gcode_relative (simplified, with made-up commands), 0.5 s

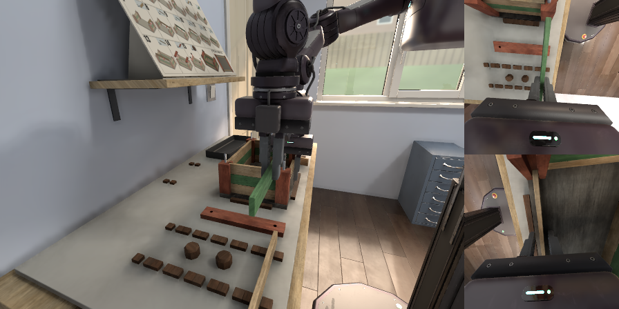R 366 118 46, 0 0 -100, 100 9 0, 26. L 346 376 170, 0 0 -100, -100 -8 0, 7. Camera 251 702 323, 43 -83 -34, -89 -45 -3

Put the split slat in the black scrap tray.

T1 G91 G1 X0.3 Y0.1 Z0.6 A0.0 B0.0 C0.0 S0.0
T2 G91 G1 X0.0 Y0.0 Z0.0 A0.0 B0.0 C0.0 S0.0
